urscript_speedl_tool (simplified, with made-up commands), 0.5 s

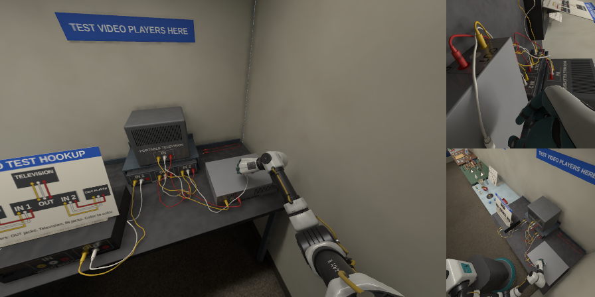R 106 545 601, -14 72 68, -98 0 -21, 9, tips 15 30 125, 16 64 126, 6 44 74, -10 40 66, -22 40 59. Base. Head -21 32. Camera 688, 0 55 83, 100 0 0

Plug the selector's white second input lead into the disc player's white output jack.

speedl(in_tool([-0.003, 0.005, 0.006, 0.00, 0.00, 0.00]), a=5)
rq_move(231)
set_thumb([0.000, 0.000, 0.000])
set_index([0.000, 0.000, 0.000])
set_middle([0.000, 0.000, 0.000])
set_ring([0.000, 0.000, 0.000])
set_little([0.000, 0.000, 0.000])
set_base([-0.026, -0.012, -0.028])
set_head([0.00, 0.00])
